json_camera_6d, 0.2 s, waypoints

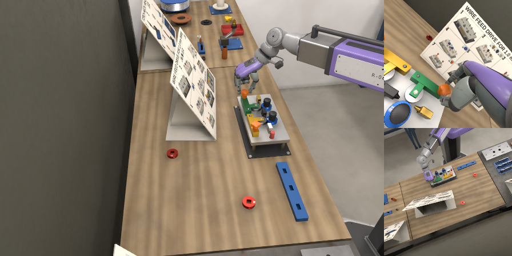R 202 -143 1221, 5 74 67, -100 9 -3, 11, tips 12 25 122, 16 66 123, 7 35 80, -8 31 74, -17 32 64. Base. Camera 834, -5 -74 -67
{"arm": {"position": [0.202, -0.143, 1.221], "rotation": [0.078, 0.664, -0.743, -0.996, 0.087, -0.026], "gripper": 0.011, "thumb": [0.012, 0.025, 0.122], "index": [0.016, 0.066, 0.123], "middle": [0.007, 0.035, 0.080], "ring": [-0.008, 0.031, 0.074], "little": [-0.017, 0.032, 0.064]}, "base": [0.000, 0.000, 0.000]}

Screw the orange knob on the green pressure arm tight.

{"arm": {"position": [0.202, -0.143, 1.219], "rotation": [0.077, 0.665, -0.743, -0.996, 0.087, -0.024], "gripper": 0.015, "thumb": [0.015, 0.021, 0.122], "index": [0.015, 0.070, 0.123], "middle": [0.007, 0.034, 0.079], "ring": [-0.008, 0.031, 0.074], "little": [-0.017, 0.032, 0.064]}, "base": [0.000, -0.001, 0.000]}
